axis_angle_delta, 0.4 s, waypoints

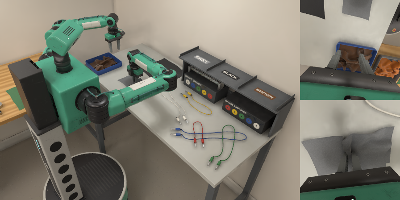R 534 71 854, -1 0 -100, 2 -100 0, 12. L 541 297 1014, 0 0 -100, -100 3 0, 51. Base. Camera -333 -1076 1891, 51 58 -64, 75 -66 0

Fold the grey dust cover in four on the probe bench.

right position: 0.0 0.0 0.0; rotation: 0.39 0.92 -0.03 0.3; gripper: 0.7
left position: 0.0 0.0 0.0
base: 0.0 0.0 0.0
